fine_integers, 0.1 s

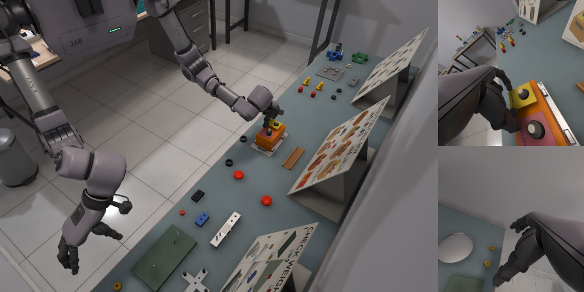R 562 -289 1039, 11 -1 -99, 5 -100 2, 96, tips 15 -12 123, 26 105 124, 5 106 125, -16 106 122, -40 102 103. L 381 498 876, 1 0 -100, 41 -91 1, 23, tips 15 -20 109, 23 -72 110, 5 -45 63, -12 -43 56, -28 -41 51. Base. Camera 988 -228 1720, -55 41 -73, 62 79 -2
56200,-28886,103869,31213,719,1741,9600,1500,-1204,12306,2592,10542,12444,500,10633,12533,-1610,10617,12174,-3972,10201,10319,38053,49762,87557,30668,6501,125,2321,1477,-2011,10899,2316,-7194,11017,500,-4471,6289,-1176,-4281,5605,-2783,-4056,5087,0,0,0

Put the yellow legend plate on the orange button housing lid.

56207,-28885,103875,31214,719,1742,9600,1499,-1201,12307,2592,10539,12445,500,10631,12533,-1610,10615,12175,-3972,10200,10320,38055,49781,87057,30670,6501,129,809,1853,-4193,10099,2218,-5195,10075,500,-4480,6292,-1168,-4291,5607,-2764,-4067,5089,1,1,0
